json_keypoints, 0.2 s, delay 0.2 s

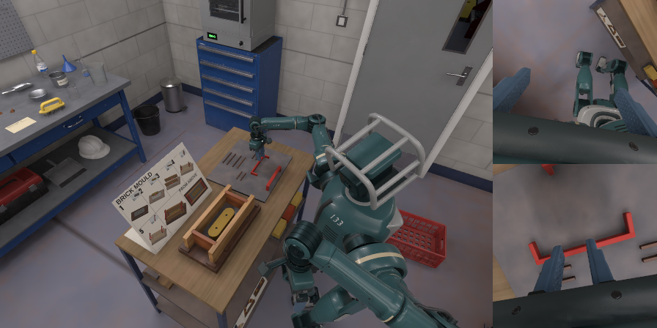R 267 -572 77, -16 13 -98, 63 78 0, 30. L 320 267 403, 0 0 -100, 0 -100 0, 110. Base. Camera 474 570 1135, -8 -72 -69, -99 11 0
{"right": {"points": [285.9, -587.4, 194.0, 251.5, -591.3, 76.5, 282.6, -552.7, 76.5]}, "left": {"points": [320.3, 266.5, 523.4, 320.4, 201.5, 403.4, 320.3, 331.5, 403.4]}, "base": [0.0, 0.0, 0.000]}

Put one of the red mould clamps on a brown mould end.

{"right": {"points": [277.4, -613.5, 188.5, 243.8, -585.2, 74.1, 291.4, -571.5, 74.3]}, "left": {"points": [320.3, 266.5, 523.4, 320.3, 201.5, 403.4, 320.3, 331.5, 403.4]}, "base": [0.0, -0.1, 0.000]}
